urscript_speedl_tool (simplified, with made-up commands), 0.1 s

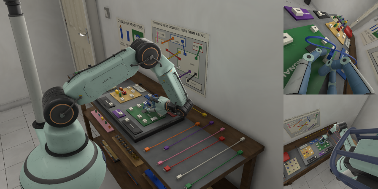R -8 700 1124, -62 35 70, 67 -23 71, 26, tips 0 -21 150, -17 -10 105, -14 16 145. Base. Camera 758, -4 49 87, 100 8 0

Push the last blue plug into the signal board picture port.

speedl(in_tool([0.017, 0.001, -0.007, -0.21, -0.37, -0.24]), a=5)
rq_move(199)
set_thumb([0.000, 0.000, 0.000])
set_index([0.000, 0.000, 0.000])
set_middle([-0.005, 0.023, 0.009])
set_base([0.000, 0.000, 0.00])
